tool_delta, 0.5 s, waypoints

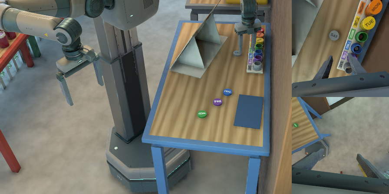R -322 897 1040, 0 100 0, -74 0 -68, 128. L 408 1272 1710, 1 100 -4, 98 0 20, 59. Base. Camera 1356, -8 67 74, 99 11 0

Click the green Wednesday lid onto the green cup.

R500501500500500500500 L348337523499518519500 B500500500
